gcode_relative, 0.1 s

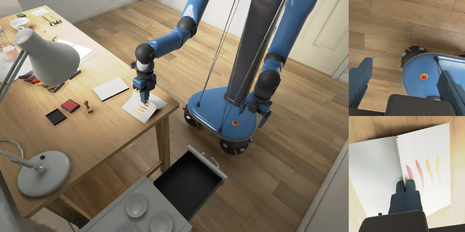R 686 -76 271, 17 2 -99, 98 12 17, 2. L 385 308 217, 0 0 -100, 0 -100 0, 94. Camera 1037 473 924, -45 -46 -77, -71 70 0

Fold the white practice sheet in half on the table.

T1 G91 G1 X-1.0 Y-0.2 Z10.3 A0.4 B-3.8 C0.0 S4.9
